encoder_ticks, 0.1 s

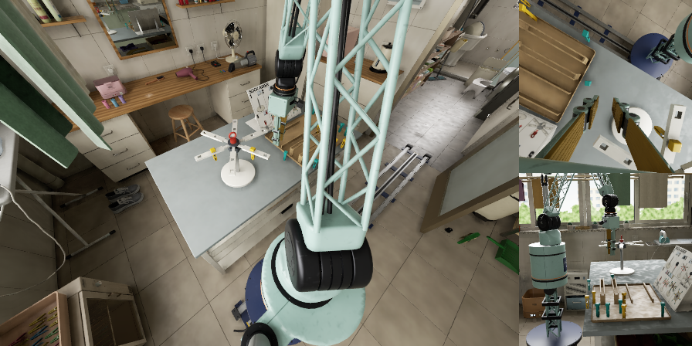R joints 35 28 126 2 26 121, 507 -334 1058, -1 2 -100, -37 93 2, 36. Torso joints 221. Base. Camera 38 164 1643, 48 -38 -79, -62 -78 0
2452,2367,3487,2068,2349,3430,36,221,0,0,2048

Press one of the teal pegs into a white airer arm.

2486,2413,3466,2040,2313,3427,36,221,0,0,2048
